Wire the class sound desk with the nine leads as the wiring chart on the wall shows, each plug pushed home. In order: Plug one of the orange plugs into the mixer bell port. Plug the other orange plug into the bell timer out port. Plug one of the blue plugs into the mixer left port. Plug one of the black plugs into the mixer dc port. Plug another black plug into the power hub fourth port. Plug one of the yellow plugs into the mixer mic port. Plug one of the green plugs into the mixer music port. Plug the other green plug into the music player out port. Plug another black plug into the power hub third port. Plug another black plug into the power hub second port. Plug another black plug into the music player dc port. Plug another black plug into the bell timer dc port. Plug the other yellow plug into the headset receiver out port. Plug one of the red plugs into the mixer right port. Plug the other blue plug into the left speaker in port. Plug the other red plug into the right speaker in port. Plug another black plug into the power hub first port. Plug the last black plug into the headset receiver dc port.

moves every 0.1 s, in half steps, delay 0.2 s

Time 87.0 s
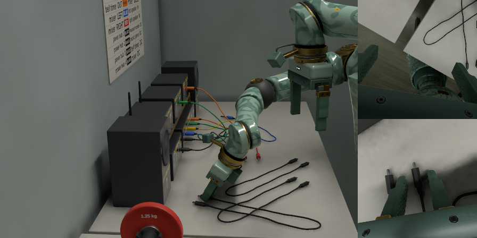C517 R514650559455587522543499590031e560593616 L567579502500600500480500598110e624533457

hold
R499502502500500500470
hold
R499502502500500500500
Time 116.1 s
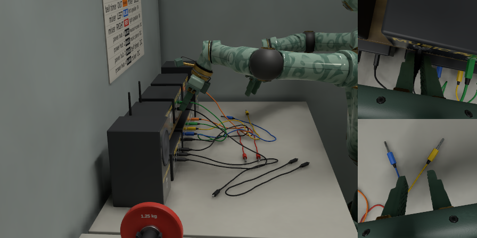C517 R569625740469590532572500570030e635580776 L499613653451587507514500599011e559564584

hold
hold
R489500504500488500500 L493500501
R479500505500472500500 L500500500500500504519
R472502506500458500500
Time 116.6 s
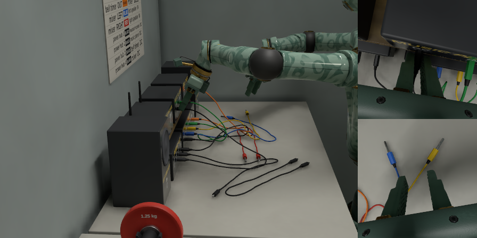C517 R569625740469590532572500570030e635580776 L499613653452588507514500599011e558564585

R470500507500448500500 L503498499
R467498508500444500500 L518480495
R468498506502446501500 L535462493
R475498505501454503500 L559452489
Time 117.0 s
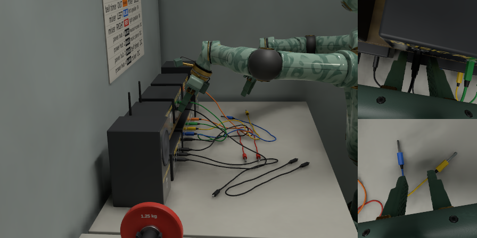C517 R563626741462590521548500588030e638585777 L499614653451587506514501599030e558564584

R483498503499468502500 L580454484500498500500
R492500503499484502500 L588476463501490498500
R498498499 L579508439499478497500
R501500498500500500500 L551532411499464497500
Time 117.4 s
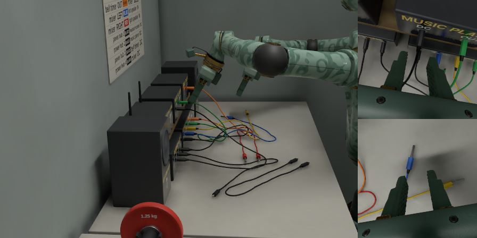C517 R557626743457590507516500599030e641589778 L511604650450586507514500599030e562559578

L520542396500454496500
L509542388500448496500
R500498500 L508538385500446496500
L511536383500446496500
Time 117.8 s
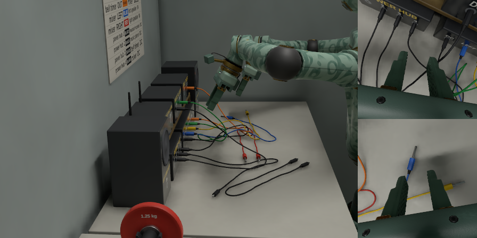C517 R557626743456590506514500599030e641590778 L522610633451587495489499599030e568560566

L511538383500446496500
L510540385500448496500
L509544388499448497500
L502548392501448498500
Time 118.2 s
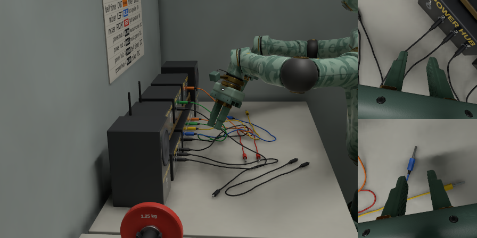C517 R557626743456590506514500599030e641590778 L523618608459588478451499587030e576566554

L497554394501452498500
L495562402501460498500
L499562417501470498500
L503552439500484500500
